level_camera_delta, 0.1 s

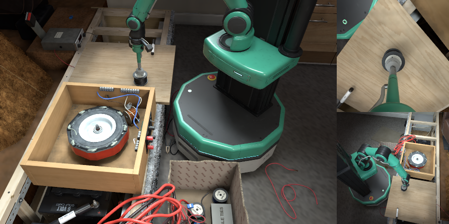R -139 879 1086, -1 100 1, -73 0 -69, 40. Camera 1277, 0 73 68, 100 0 0

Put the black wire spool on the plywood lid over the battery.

R504466498
